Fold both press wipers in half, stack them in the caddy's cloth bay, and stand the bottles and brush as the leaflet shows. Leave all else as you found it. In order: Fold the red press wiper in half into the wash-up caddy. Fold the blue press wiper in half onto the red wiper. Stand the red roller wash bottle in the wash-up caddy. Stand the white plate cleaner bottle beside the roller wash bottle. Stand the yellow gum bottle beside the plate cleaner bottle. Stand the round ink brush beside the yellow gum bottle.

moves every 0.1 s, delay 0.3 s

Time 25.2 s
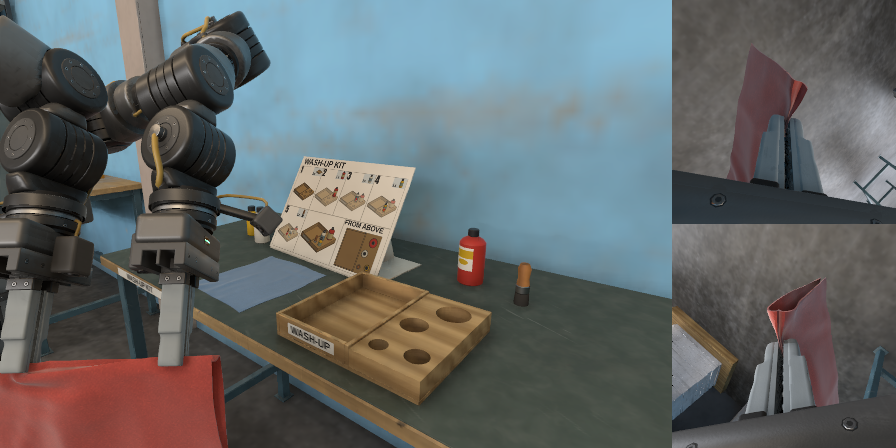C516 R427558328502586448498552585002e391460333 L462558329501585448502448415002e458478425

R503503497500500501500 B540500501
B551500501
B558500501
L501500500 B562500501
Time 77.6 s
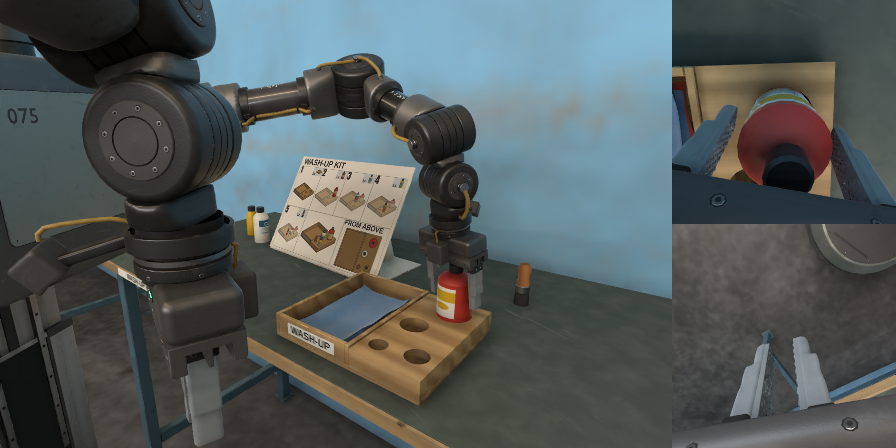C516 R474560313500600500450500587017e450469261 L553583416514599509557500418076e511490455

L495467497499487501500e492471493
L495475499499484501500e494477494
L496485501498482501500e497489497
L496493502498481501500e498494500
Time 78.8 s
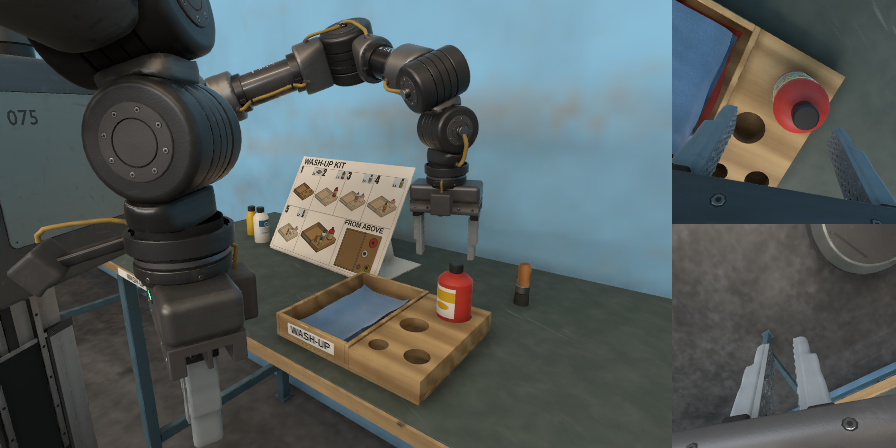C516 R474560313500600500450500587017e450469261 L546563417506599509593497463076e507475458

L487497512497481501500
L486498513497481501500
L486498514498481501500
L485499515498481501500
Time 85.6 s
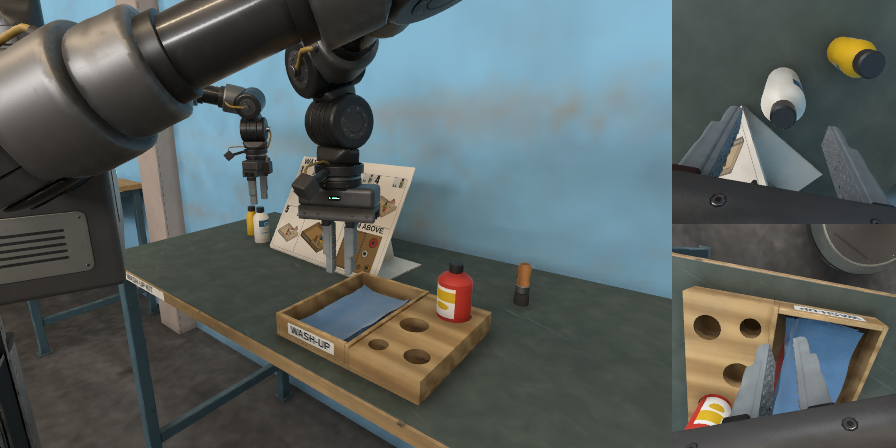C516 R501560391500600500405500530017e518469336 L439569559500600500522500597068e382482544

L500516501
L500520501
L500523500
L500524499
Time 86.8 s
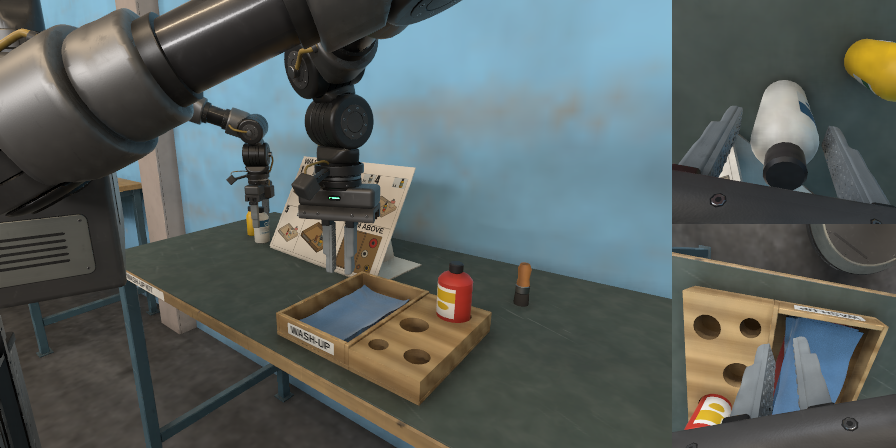C516 R501560391500600500405500530017e518470336 L439588559500600500522500597068e385493546

L500500500500500500495
hold
hold
L500499500500500500495
L500499500500500500495
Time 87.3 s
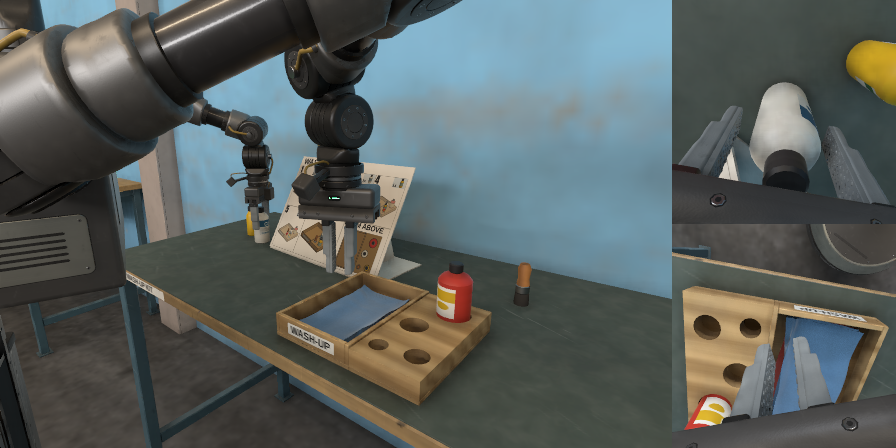C516 R501560391500600500405500530017e518470336 L439589559500600500522500597068e385494546

L500500500500500500495
L500500500500500500495
L500500500500500500495
L500500500500500500495
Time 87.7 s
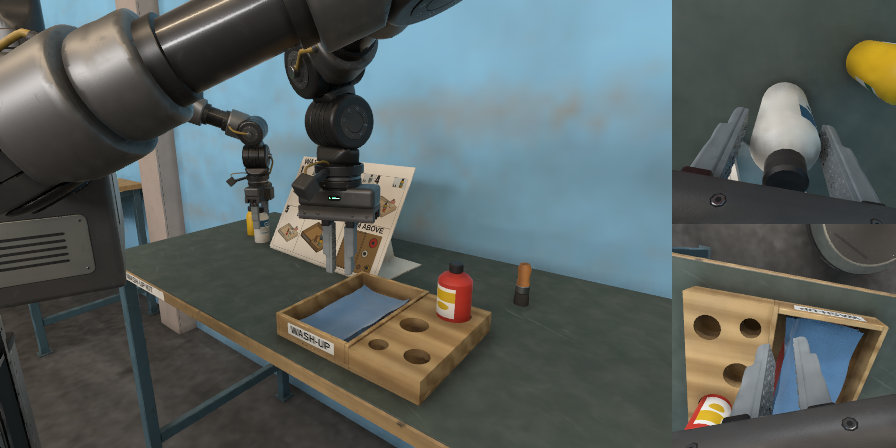C516 R501560391500600500405500530017e518470336 L439589559500600500522500597058e385494546

L500500499500500500495
L500500499500500500495
hold
L500500500499500500495
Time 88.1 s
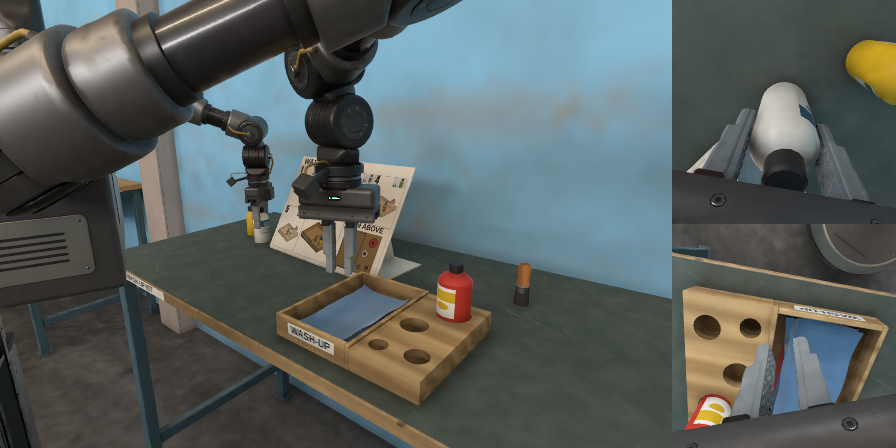C516 R501560391500600500405500530017e518470336 L439589559500600500522500597048e385494546

hold
L500500500500500500500
hold
hold
L499495500
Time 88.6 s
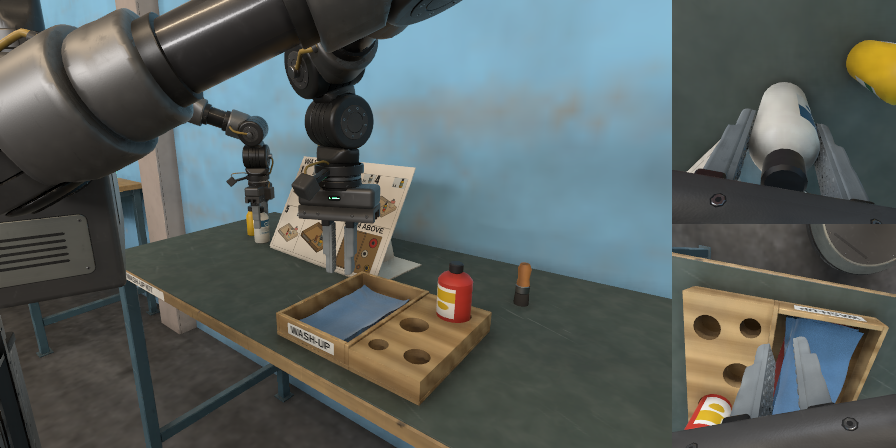C516 R501560391500600500405500530017e518470336 L439589559500600500522500597047e385494546

L499489499500499500500
L499481497
L499476493500498500500
L499473484500497500500
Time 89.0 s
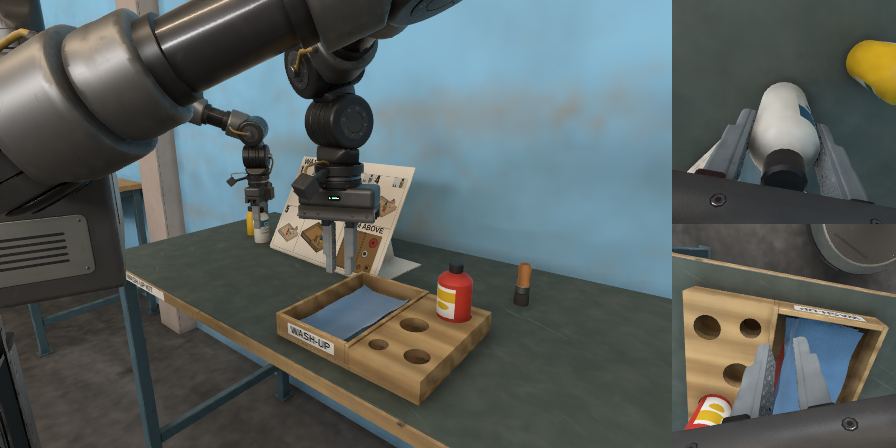C516 R501560391500600500405500530017e518470336 L439588559500600500522500597047e385494546

L499475474500496500500
L500480467500495500500
L502485464500495500500
L506490463499496501500
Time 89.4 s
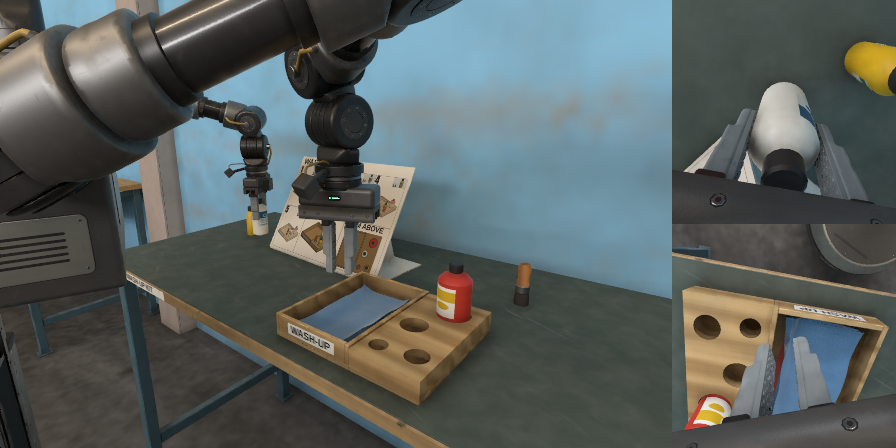C516 R501560391500600500405500530017e518470336 L439580556500600500520500598047e382490546

L512493463499496501500
L517496464499494500500
L521497466500493500500
L523498467500493500500
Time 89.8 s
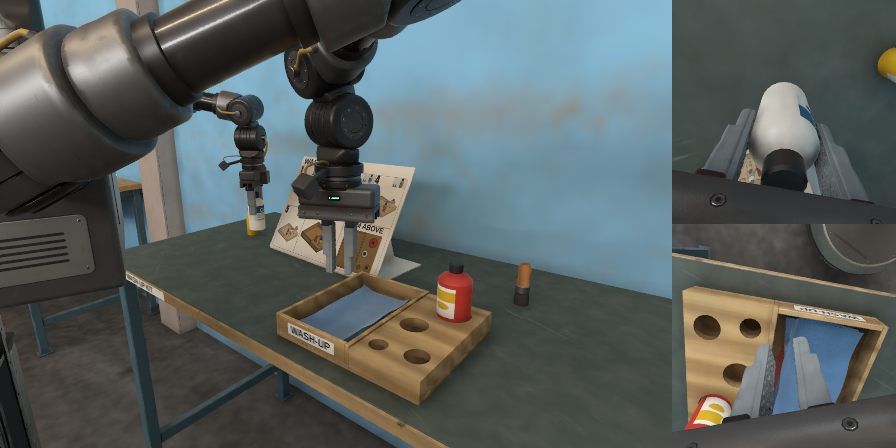C516 R501560391500600500405500530017e518470336 L439574543500600500513499599047e381487545

L525498468500493500500e533488490
L526498469499494500500e533484488
L526497469500494500500e533486487
L526499470500495500500e533494487
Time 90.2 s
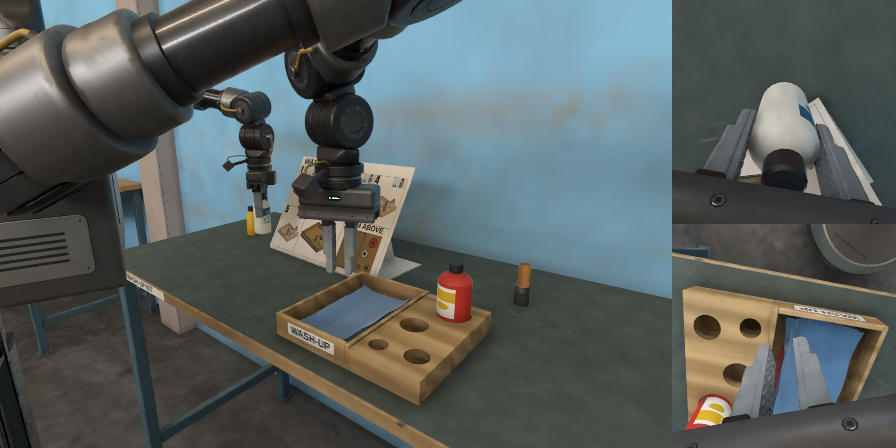C516 R501560391500600500405500530017e518470336 L447573529500600500505500600047e391486543

L528500470500495499500e534498486
L528500472499495500500e533498484
L528499472500495500500
L525499475500496500500
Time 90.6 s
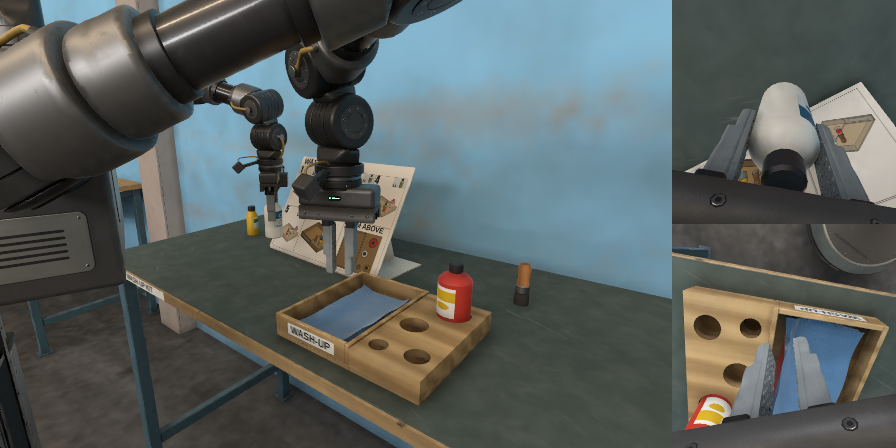C516 R501560391500600500405500530017e518469337 L457572517500600500497500600047e405481538

L521498479500497499500
L516499485
L511499490500498500500
L506499495500499500500
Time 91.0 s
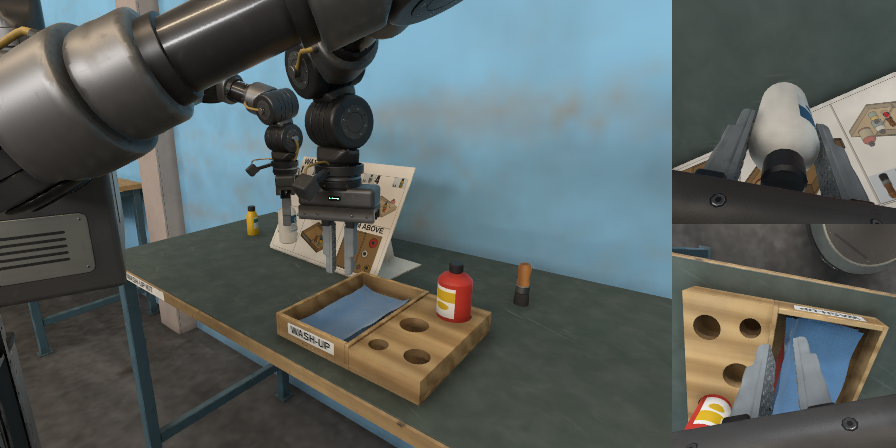C516 R501560391500600500405500530017e518470336 L468572506500600500490500600047e417481531

hold
L500499499
hold
hold
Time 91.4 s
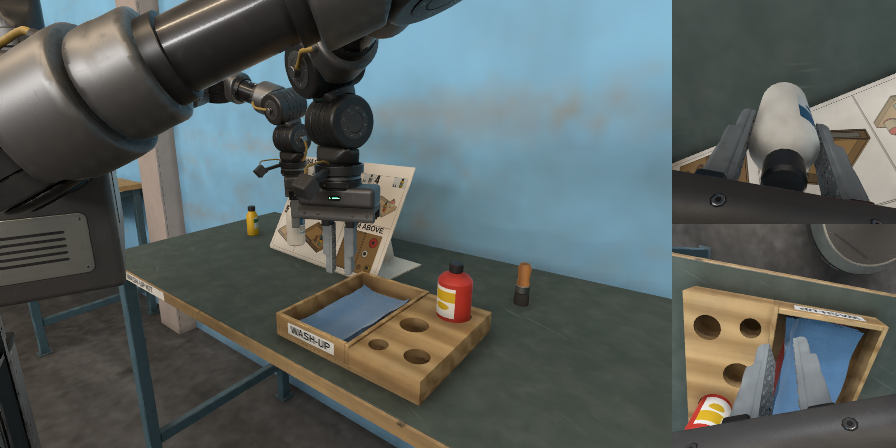C516 R501560391500600500405500530017e518470336 L473572502500600500487500599047e423481528

hold
hold
B500500494
B500500484
B500500470
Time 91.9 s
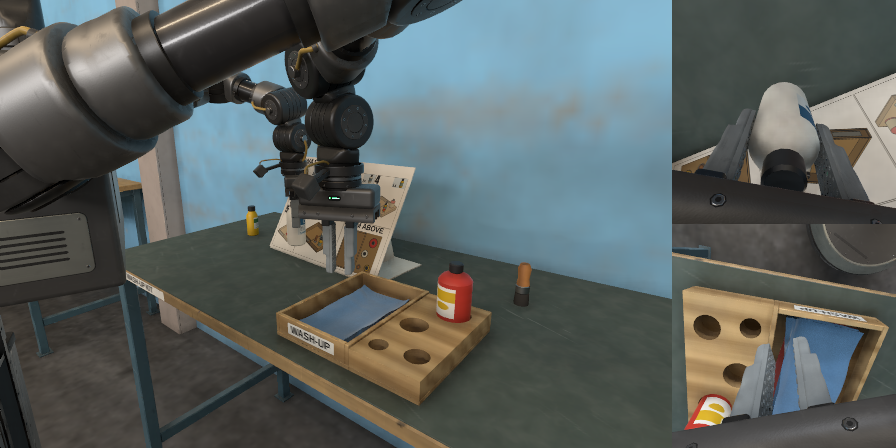C516 R501560391500600500405500530017e518470336 L473572501500600500488500599047e423481528

R501500498 L501499498 B500500458
R501500497 B500500447
L501499498 B500500439
R499500498 L501499498 B500500432
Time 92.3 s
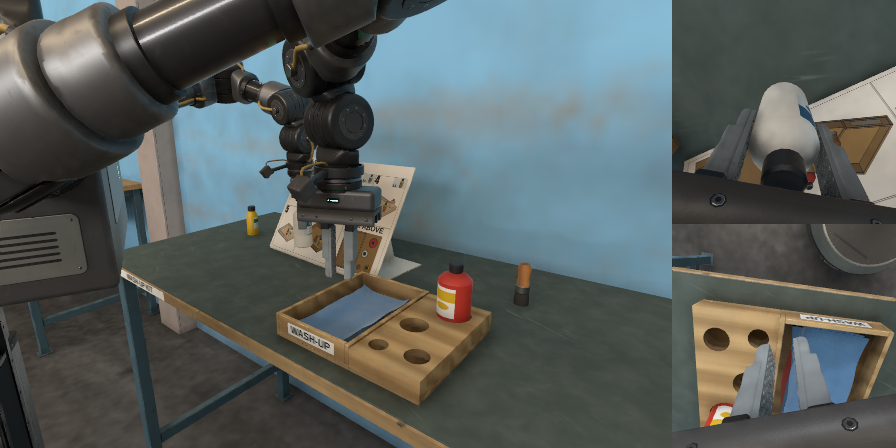C516 R501560385500600500407500536017e516470331 L479572497500600500493500600047e428481527

B500500425
B500500423
B500500420
B500500420
